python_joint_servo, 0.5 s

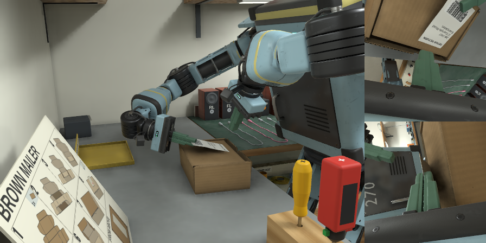R joints 76 32 -84 70 -34 94 -26, 384 -106 926, -72 67 -19, 22 -5 -97, 0. L joints 107 30 -101 136 69 -55 117, 294 -11 988, 5 -50 -87, 9 -86 50, 0. Torso joints 478. Base. Camera 753 798 1230, -34 -91 -24, -93 36 -3
right.servo_j([1.330, 0.567, -1.460, 1.219, -0.595, 1.640, -0.452])
right.gripper.move(0.000)
left.servo_j([1.860, 0.522, -1.763, 2.365, 1.197, -0.959, 2.047])
left.gripper.move(0.000)
torso.move(0.478)
base.move(0.000, 0.000, 0.000)

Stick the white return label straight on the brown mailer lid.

right.servo_j([1.331, 0.560, -1.462, 1.209, -0.622, 1.628, -0.475])
